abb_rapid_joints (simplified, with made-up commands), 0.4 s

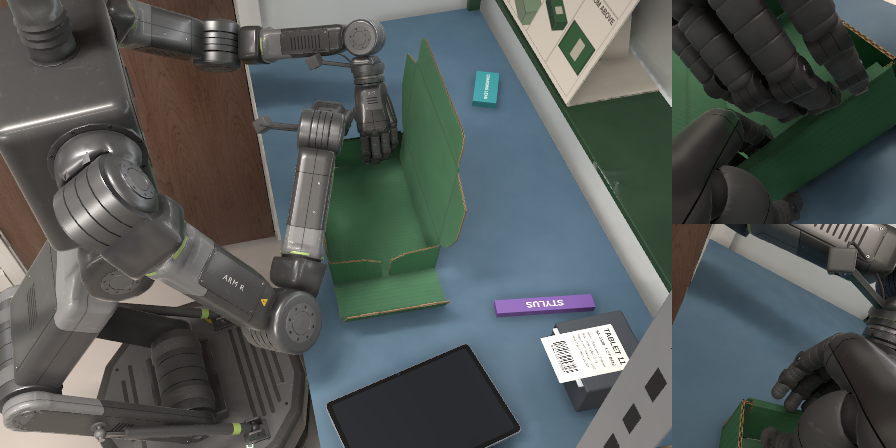R joints 32 15 -46 113 44 -71 -1, 381 72 86, 1 22 -97, 45 87 21, 23, tips 15 27 124, 21 67 126, 3 64 127, -13 67 121, -27 69 109. L joints 47 20 -41 76 75 -88 -67, 476 77 25, 0 0 -100, 20 98 0, 18, tips 15 -36 123, 20 -69 124, 4 -68 124, -13 -67 120, -27 -68 109. Torso joints 306. Base. Camera 127 -851 1036, 18 60 -78, 94 -33 -4
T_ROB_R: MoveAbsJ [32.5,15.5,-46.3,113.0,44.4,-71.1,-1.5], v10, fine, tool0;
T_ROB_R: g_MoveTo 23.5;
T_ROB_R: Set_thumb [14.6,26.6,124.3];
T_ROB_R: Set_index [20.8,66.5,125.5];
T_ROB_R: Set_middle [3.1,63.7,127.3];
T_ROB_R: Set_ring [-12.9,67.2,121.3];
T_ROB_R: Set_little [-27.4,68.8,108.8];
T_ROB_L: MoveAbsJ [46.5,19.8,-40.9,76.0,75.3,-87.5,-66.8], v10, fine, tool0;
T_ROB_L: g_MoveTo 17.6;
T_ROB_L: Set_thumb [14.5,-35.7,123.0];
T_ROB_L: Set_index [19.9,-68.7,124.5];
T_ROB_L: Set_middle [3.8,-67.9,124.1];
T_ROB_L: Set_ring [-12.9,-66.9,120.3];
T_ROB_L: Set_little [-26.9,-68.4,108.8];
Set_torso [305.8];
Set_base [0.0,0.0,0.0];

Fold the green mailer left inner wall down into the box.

T_ROB_R: MoveAbsJ [34.2,14.8,-46.0,113.2,45.1,-74.3,0.5], v30, fine, tool0;
T_ROB_R: g_MoveTo 22.6;
T_ROB_R: Set_thumb [14.7,26.7,124.3];
T_ROB_R: Set_index [20.8,66.3,125.5];
T_ROB_R: Set_middle [3.9,64.4,124.9];
T_ROB_R: Set_little [-27.4,68.9,108.8];
T_ROB_L: g_MoveTo 17.0;
T_ROB_L: Set_thumb [14.5,-33.0,122.9];
T_ROB_L: Set_index [20.2,-65.3,124.4];
T_ROB_L: Set_middle [3.8,-65.1,124.3];
T_ROB_L: Set_ring [-12.9,-66.4,121.3];
T_ROB_L: Set_little [-27.0,-68.6,108.8];
Set_base [0.0,-0.1,0.0];
